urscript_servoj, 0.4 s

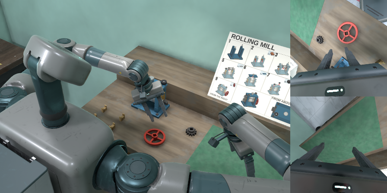R joints 94 70 -96 133 -111 92 -74, 506 -405 118, 25 -23 -94, 67 74 0, 120. L joints 82 27 -89 112 -108 71 -52, 586 -2 73, 19 -30 -93, -63 69 -35, 52. Torso joints 700. Base. Camera -285 -490 1008, 65 42 -64, 55 -84 1
servoj([1.6350, 1.2153, -1.6804, 2.3162, -1.9304, 1.6096, -1.2975]) # right
rq_move(16) # right
servoj([1.4375, 0.4796, -1.5579, 1.9543, -1.8791, 1.2440, -0.9077]) # left
rq_move(152) # left
set_torso([0.700])
set_base([0.000, 0.000, 0.0000])

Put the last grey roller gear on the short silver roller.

servoj([1.6348, 1.2163, -1.6802, 2.3165, -1.9301, 1.6084, -1.2982]) # right
servoj([1.5269, 0.1408, -1.6629, 1.7165, -1.9101, 1.4161, -1.0108]) # left
set_base([0.000, 0.000, -0.0002])
